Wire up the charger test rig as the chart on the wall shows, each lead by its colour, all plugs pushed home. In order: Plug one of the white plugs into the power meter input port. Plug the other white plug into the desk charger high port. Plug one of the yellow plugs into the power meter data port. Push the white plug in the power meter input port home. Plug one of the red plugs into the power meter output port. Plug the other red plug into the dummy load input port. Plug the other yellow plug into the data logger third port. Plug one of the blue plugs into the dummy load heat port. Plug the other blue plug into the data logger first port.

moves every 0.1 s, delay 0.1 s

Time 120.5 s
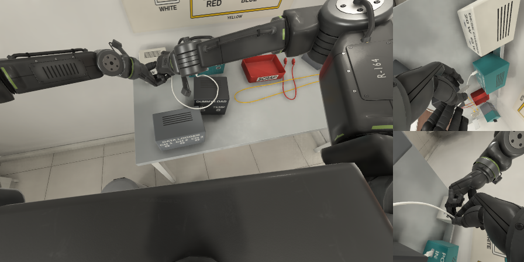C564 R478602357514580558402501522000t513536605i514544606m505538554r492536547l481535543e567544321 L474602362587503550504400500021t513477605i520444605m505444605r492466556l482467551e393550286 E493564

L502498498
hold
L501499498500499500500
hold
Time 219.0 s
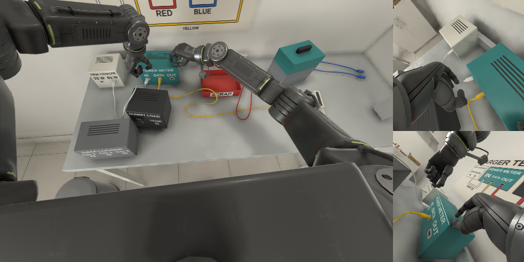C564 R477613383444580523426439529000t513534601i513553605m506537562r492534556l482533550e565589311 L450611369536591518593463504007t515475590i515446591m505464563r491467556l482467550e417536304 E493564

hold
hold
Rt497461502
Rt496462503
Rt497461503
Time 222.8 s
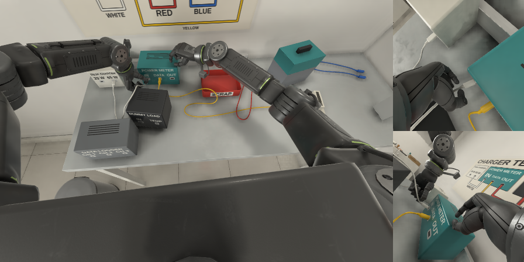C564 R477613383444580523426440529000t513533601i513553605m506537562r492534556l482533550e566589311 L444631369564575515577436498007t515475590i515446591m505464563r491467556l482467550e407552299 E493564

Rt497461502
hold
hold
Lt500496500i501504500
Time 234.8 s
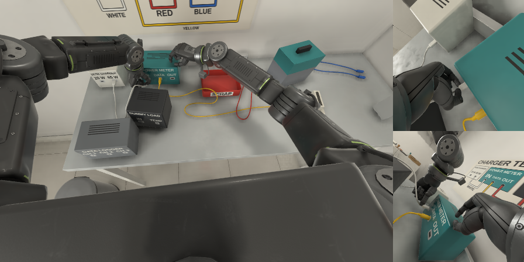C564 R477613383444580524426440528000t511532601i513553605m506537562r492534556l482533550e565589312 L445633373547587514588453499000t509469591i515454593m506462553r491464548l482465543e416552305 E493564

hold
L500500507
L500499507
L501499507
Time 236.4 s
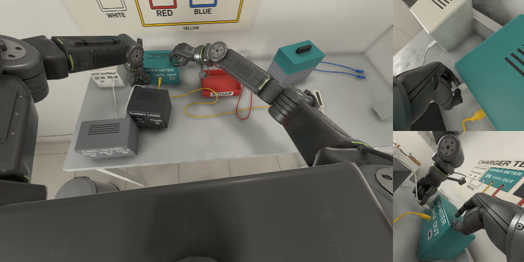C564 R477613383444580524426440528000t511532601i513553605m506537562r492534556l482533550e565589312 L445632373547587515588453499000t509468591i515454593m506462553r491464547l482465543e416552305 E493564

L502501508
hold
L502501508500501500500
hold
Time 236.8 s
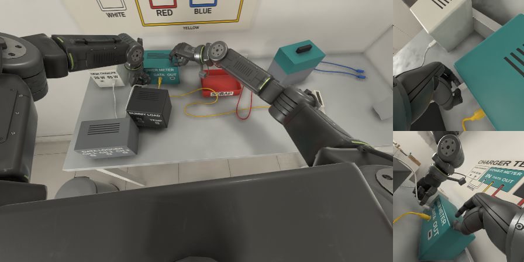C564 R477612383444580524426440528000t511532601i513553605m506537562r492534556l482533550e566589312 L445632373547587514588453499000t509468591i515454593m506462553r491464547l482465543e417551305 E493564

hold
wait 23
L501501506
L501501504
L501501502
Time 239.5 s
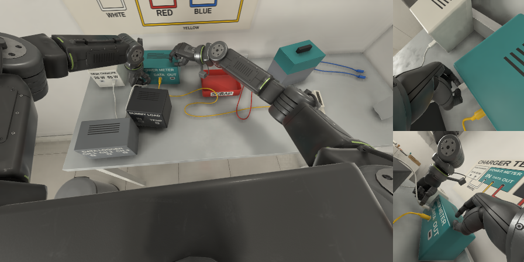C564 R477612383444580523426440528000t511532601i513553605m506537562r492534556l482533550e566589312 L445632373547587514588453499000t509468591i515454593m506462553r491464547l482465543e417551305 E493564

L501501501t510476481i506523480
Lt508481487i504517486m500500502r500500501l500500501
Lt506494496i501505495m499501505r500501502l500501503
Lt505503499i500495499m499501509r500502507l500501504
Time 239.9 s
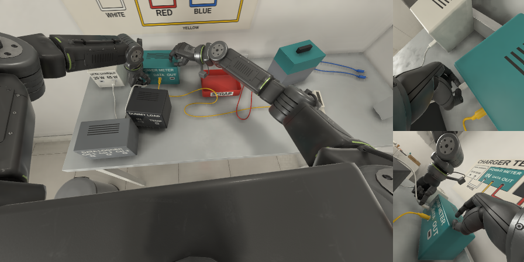C564 R477612383444580523426440529000t513532601i513553605m506537562r492534556l482533550e566589311 L445632372547587514588453498000t510469591i516454593m506463554r491464548l482465544e416550304 E493564

Lt505505499i500493499r500501504
Lt505505500i499493500
Lt506504500i499497500m500500502r500500502l500500501
Lt507503500l500500501
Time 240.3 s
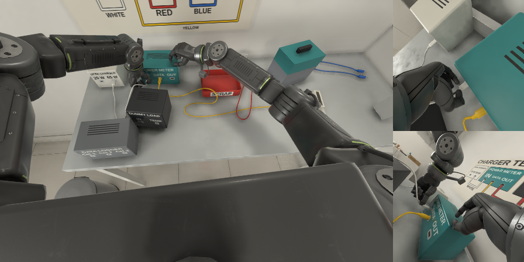C564 R477612383444580523426440529000t512532601i513553605m506537562r492534556l482533550e566589311 L445632372547587514588453498005t511473590i515447592m505463562r492465552l481466547e416550304 E493564

Li500501500
L499498502t507502501r500500501l501500501
L497495502t508501501l501500501
L494489502r500501501
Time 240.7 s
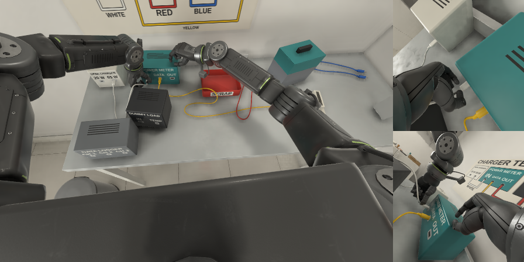C564 R477612383444580523426440529000t512532601i513553605m506537562r492534556l482533550e566589311 L444631371547587514588453498007t513475590i515447592m505464562r492466554l482467548e415550304 E493564

L492483503l500500501
L492476503t507499500
L495471502t498498500e494480496
L497468502t495498500
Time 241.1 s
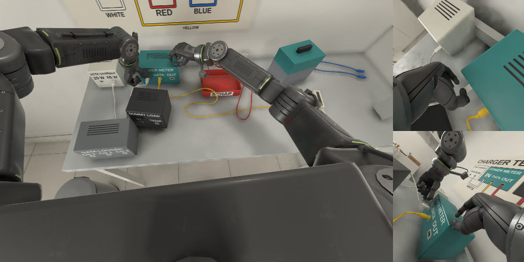C564 R477612383444580523426440529000t513533601i513553605m506537562r492534556l482533550e566589311 L442625371547587514588453498007t520475591i515447592m505464562r492466555l482467549e413547303 E493564

L497468502
L497475502
L498482502
L498490501
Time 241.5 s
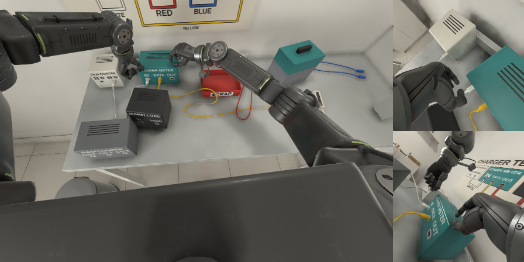C564 R477613383444580523426440529000t513533601i513553605m506537562r492534556l482533550e565589311 L441616372547587514588453498006t515474591i515447592m505464562r492466555l482467549e411541301 E493564

L499496501
hold
hold
hold
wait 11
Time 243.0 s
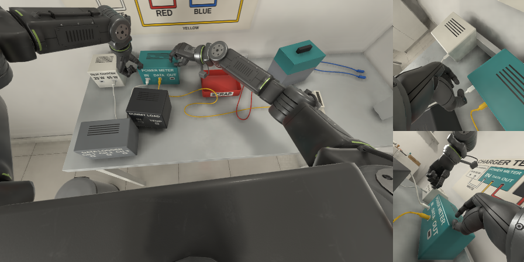C564 R477613383444580523426440529000t513533601i513553605m506537562r492534556l482533550e565589311 L441614372547587514588453498006t515474591i515447592m505464562r492466555l482467549e411540301 E493564

hold
hold
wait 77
R498511500 L500495501
R498506500e500498501 L500487501
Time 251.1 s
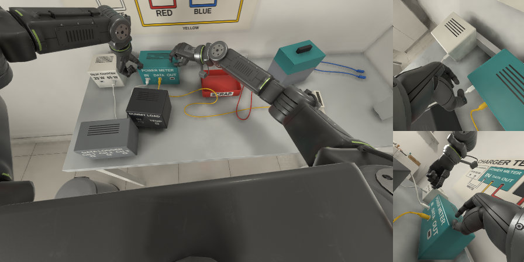C564 R477613383444580523426440529000t513533601i513553605m506537562r492534556l482533550e565589311 L441614372547587514588453498006t515474591i515447592m505464562r492466555l482467549e411540301 E493564

R498496499 L500474502
R500486498500501500500 L502465503
R506478497500504500500 L514462503
R515475495500507499500 L529465503e520480506
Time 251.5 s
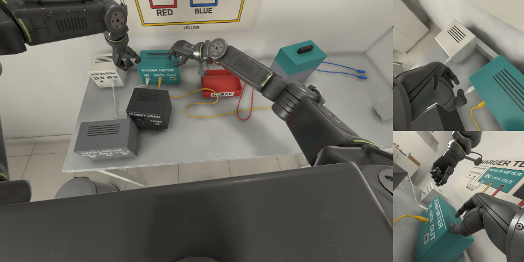C564 R476610382445580523426440530013t512520604i513553605m506537562r492534556l482533550e568586310 L442605371547587514588453498006t515474591i515447592m505464562r492466555l482467549e411536298 E493564

R522477494500511500500t499481499 L538472502e528479509
R526479494500514500500t501514501e535466502 L538478502e530483510
R525484492500514501500t502526501e531480496 L532484501
R523485490500514501500t502525500e525502488 L524489501
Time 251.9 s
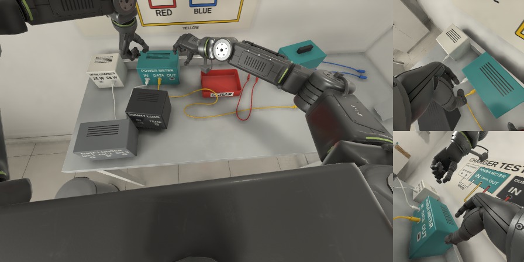C565 R484602381450580531431441541022t512510606i513553605m506537562r492534556l482533550e580575311 L454595373547587514588453498006t515474591i515447592m505464562r492466555l482467549e419528301 E493564

R520487491500513501500t501515499 L515494500
R517489495500511500500 L508497499
R512493498501507500500
R507496499
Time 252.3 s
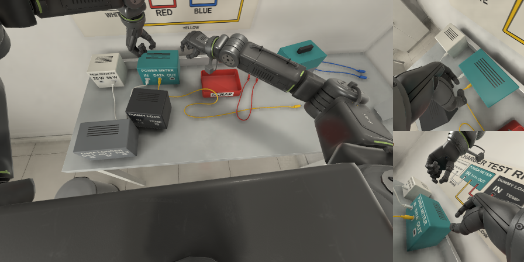C564 R491598379454580537437440549007t513525605i513553605m506537562r492534556l482533550e586580306 L458594373547587514588453498006t515474591i515447592m505464562r492466555l482467549e422527302 E493564

hold
L499500499
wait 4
L500499497
L500498496
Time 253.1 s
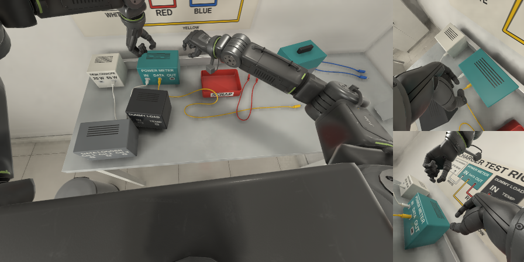C565 R492598379454580538437440549007t513525605i513553605m506537562r492534556l482533550e586581306 L458594373547587514588453498006t515474591i515447592m505464562r492466555l482467549e422527301 E493564

hold
hold
hold
hold
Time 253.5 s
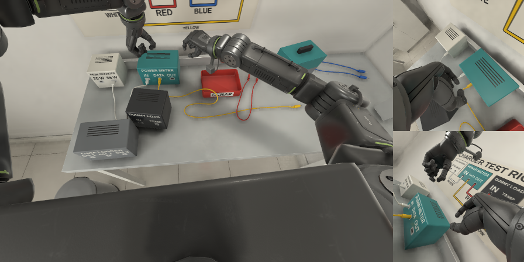C565 R492598379454580538437440549007t513525605i513553605m506537562r492534556l482533550e586581306 L458593372547587514588453498006t515474591i515447592m505464562r492466555l482467549e421527301 E493564

B500503499
B500513496
B500527490
B501542485
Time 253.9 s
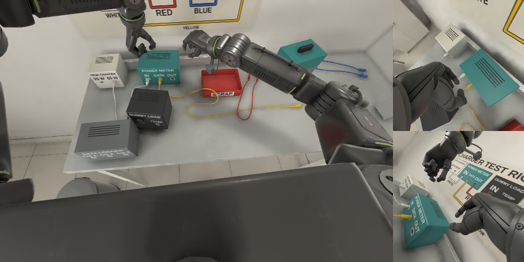C565 R491598379453580538437440550007t513525605i513553605m506537562r492534556l482533550e585581306 L458593372546587514588453498006t515474591i515447592m505464562r492466555l482467549e420527301 E493564

L494500498 B502552482
B502558480
R499500499 B501559480
B501555481
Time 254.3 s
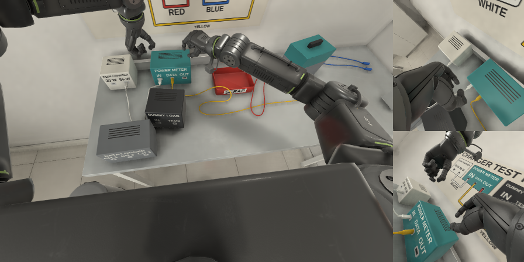C565 R491598379454580538437440549007t513525605i513553605m506537562r492534556l482533550e589581307 L458593372547587514588453498006t515474591i515447592m505464562r492466555l482467549e424527301 E493564

B501546484
B501534488
B500519493
hold
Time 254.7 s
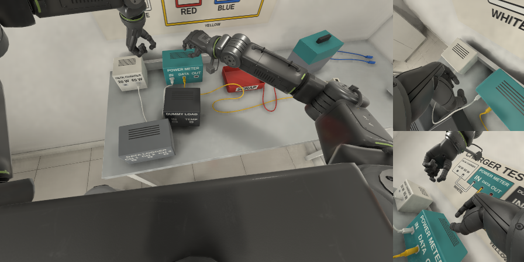C564 R492598379454580538437440549007t513525605i513553605m506537562r492534556l482533550e589581306 L459593373547587514588452498006t515474591i515447592m505464562r492466555l482467549e424527301 E493564

hold
hold
hold
hold
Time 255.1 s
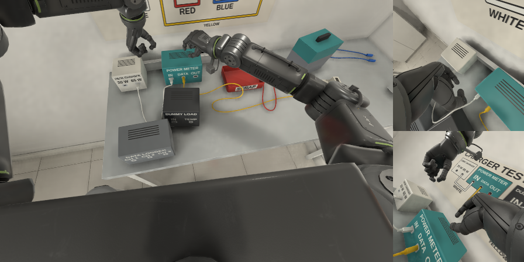C565 R491598379454580538437440549007t513525605i513553605m506537562r492534556l482533550e585581306 L458593372547587514588453498006t515474591i515447592m505464562r492466555l482467549e420527301 E493564

hold
hold
hold
hold
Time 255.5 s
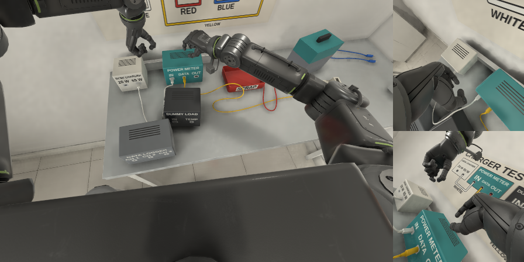C565 R492598379454580538437440549007t513525605i513553605m506537562r492534556l482533550e586581306 L458593372547587514588453498006t515474591i515447592m505464562r492466555l482467549e421527301 E493564

Rt500497501i500506502m499499504
Rt500486501i501517502m499504519
Rt500474501i504526501m497523537
Rt500472499i504528498m498543537
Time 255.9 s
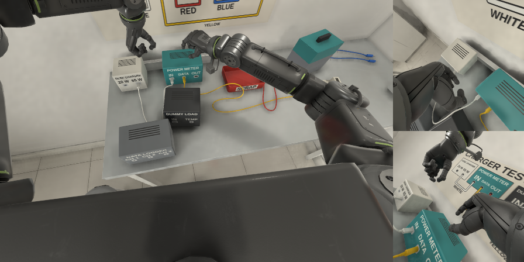C565 R492598379454580538437440549021t513517606i513564607m506538575r492534556l482533550e586581306 L458593372547587514588453498006t515474591i515447592m505464562r492466555l482467549e421527301 E493564

Rt500477497i505520497m500542523
Ri504510497m503527506
Rm502516500
hold
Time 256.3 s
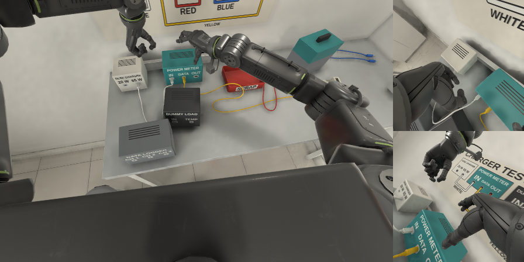C565 R492598379454580538437440549080t513491604i519587605m504582606r492534556l482533550e586581306 L458593372547587514588453498006t515474591i515447592m505464562r492466555l482467549e421527301 E493564

hold
Lt500503504i499497505
Lt500512511i498485512
Lt500524514i498472513
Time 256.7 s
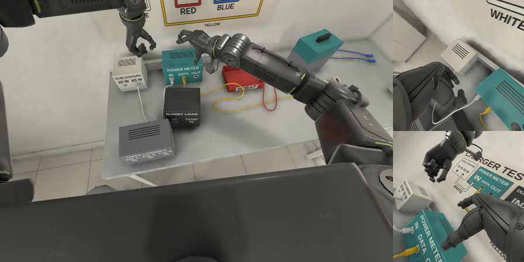C565 R492598379454580538437440549080t512489603i519586605m505589605r492534556l482533550e586581306 L458593372547587514588453498008t515475593i514445595m505464562r492466555l482467549e421527301 E493564

Lt501532508i499472506
Lt499524502i500480499
Lt498513499
Lt498505499
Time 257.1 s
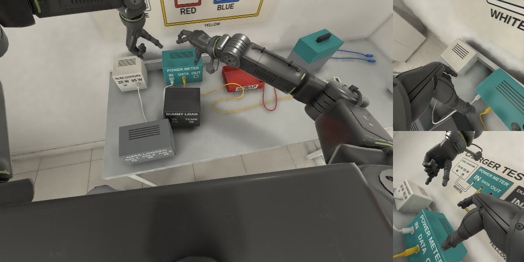C565 R492598379454580538437440549080t512489603i519586605m505589605r492534556l482533550e586581306 L458593372547587514588453498056t514507604i512413604m505464562r492466555l482467549e421527301 E493564

hold
hold
Lt500501500
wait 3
R502500499500502501500 L501500499501502500500t500499500
R506501499499504501500t500502501i501502500m501499500 L502500499502504501500t500498501i501502501
R512502500498508503500 L505500500503507503500
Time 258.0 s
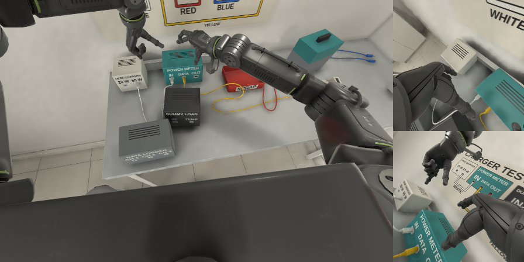C565 R492598379454580539438440550080t512489603i519586605m505589605r492534556l482533550e586581306 L459593372547587514588453497061t513511603i512411604m505464562r492466555l482467549e421527301 E493564

R519503501497512504500t500503501i501500500m500498500 L507499501505511504500t500497501i500503501
R525503503496517506500t500504501i500497501m500497500l501500499 L511499502506515505500
R531504503496520507500t500510503i499494502m500494501r500500498l501500498 L513499503508517506500t500498501i500504501l501501501
R533504504495522507500t500502500i500498500m500497500r500500499l501500500 L514498504509519506500t500498501i500506502
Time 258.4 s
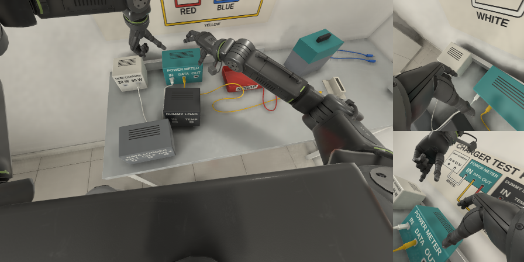C565 R499599380456579542449439561079t513494605i520585606m505587605r492534556l482533550e587588301 L461593373545589512589458483056t513507604i513414605m505464562r492466555l482467549e422527301 E493564

R535506504495522508500t500508501i500497500m500497500l500500499 L515498504509519506500t500489502i500514502m500500498r500500499l500500499
R535507503495523508500t500498499i500503499m500500499r500500501l500500501 L514498504509520507500t500496500i500502500m500499500r500499500l500500499
R534508502496523507500t500500499i500502498m500497499 L514499504509520507500t500490502i500507501m500500499r500500499e507496501
R533507503496523507500t500498499i500503498m500498500 L514499504509520507500t500504499i500495499m500500501r500500501l500500501
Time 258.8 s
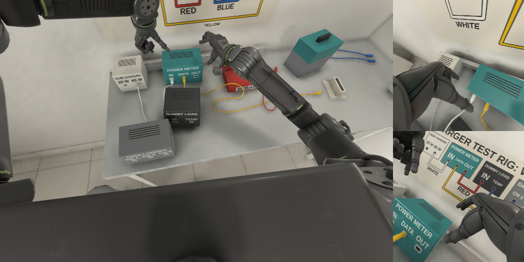C565 R512602382461578549475440576071t513498605i520581607m505583605r492534555l482533550e587600291 L467593375540591512584469456044t513499606i513423606m505463562r492466555l482467549e424525302 E493564

R533507504495522507500t500501499i500502498m500496500 L514499503509519506500t500502499i500500499
R533507504495522508500t500502500i500503498 L514499503509519506500i500498498
R532508503495523507500t500503500i500500498m500497500 L514499503508519506500t500497499i500501499
R531508502495523507500t500505501i500503499 L514500504508520507500t500499499i500503500
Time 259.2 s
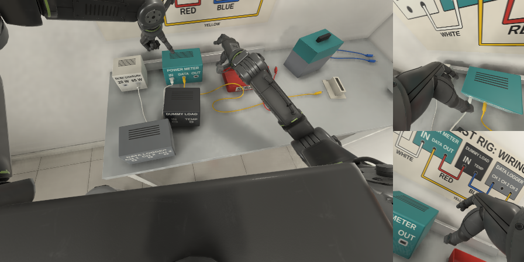C564 R522604383466578553497443582067t513499604i519580607m505579605r492534555l482533550e584605286 L471593377536593513575479438045t513501605i513423605m505464562r492466556l482467550e425524302 E493564

R531508502495523507500t500515501i501500500m500494500r500500498l500500498e486513490 L514500503509520507500t500498499i500505500
R531507503495522507500t500502500i501502499m500497500r499500500l500500499 L514500503509520507500t500497500
R531507504495522507500t500500499i500495499m500497500r500500501l500500501 L513500503509520506500t500495500i500504500
R531508504495522507500t500499500i500499500m500498500r500500501l500500501 L513500503509520506500
